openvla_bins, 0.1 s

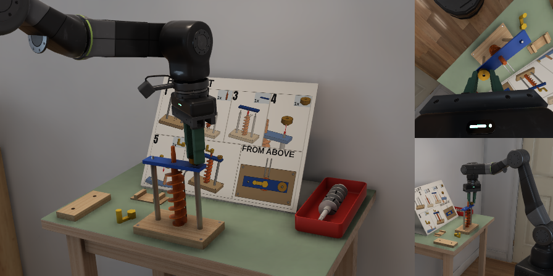R -23 34 1051, 6 95 31, -40 -26 88, 27. Camera 531, -5 -95 -31

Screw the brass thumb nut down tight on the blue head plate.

128 128 128 131 168 142 0
